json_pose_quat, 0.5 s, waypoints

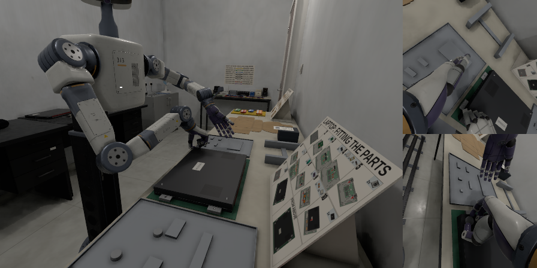R 380 153 20, 2 2 -100, 49 87 3, 12, tips 19 28 107, 18 65 108, 6 45 70, -9 41 62, -21 41 56. L 465 256 110, 30 -81 -50, -54 -58 61, 30, tips 56 -104 74, 27 -143 97, 4 -154 102, -18 -145 97, -40 -123 85. Base. Camera 688 -690 380, -31 90 -30, 94 33 3
{"right": {"position": [0.380, 0.153, 0.020], "rotation": [0.005, 0.256, 0.967, 0.013], "gripper": 0.012, "thumb": [0.019, 0.028, 0.107], "index": [0.018, 0.065, 0.108], "middle": [0.006, 0.045, 0.070], "ring": [-0.009, 0.041, 0.062], "little": [-0.021, 0.041, 0.056]}, "left": {"position": [0.465, 0.256, 0.110], "rotation": [0.420, 0.847, -0.184, 0.267], "gripper": 0.030, "thumb": [0.056, -0.104, 0.074], "index": [0.027, -0.143, 0.097], "middle": [0.004, -0.154, 0.102], "ring": [-0.018, -0.145, 0.097], "little": [-0.040, -0.123, 0.085]}, "base": [0.000, 0.000, 0.000]}

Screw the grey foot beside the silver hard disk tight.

{"right": {"position": [0.380, 0.154, 0.019], "gripper": 0.008, "thumb": [0.004, 0.031, 0.107], "index": [0.031, 0.062, 0.108]}, "left": {"gripper": 0.029, "thumb": [0.057, -0.104, 0.074], "middle": [0.004, -0.153, 0.103], "ring": [-0.018, -0.145, 0.098], "little": [-0.040, -0.122, 0.085]}}
